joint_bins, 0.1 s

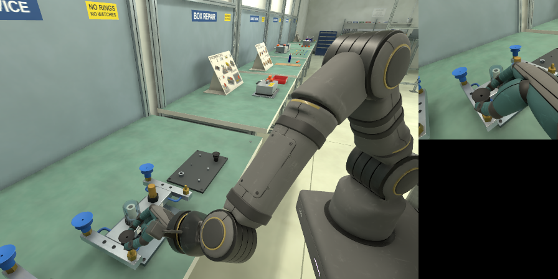R joints -24 28 13 111 84 -54 17, 559 171 938, 77 26 -58, 32 -95 0, 9, tips 12 25 104, 13 55 105, 6 38 53. Torso joints 510. Base. Camera 374 424 1301, 12 -87 -48, -99 -13 0

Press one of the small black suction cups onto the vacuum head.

128 129 128 128 127 128 129 0 128 128 128 128 128 128 128 128 128 128 128 128 128
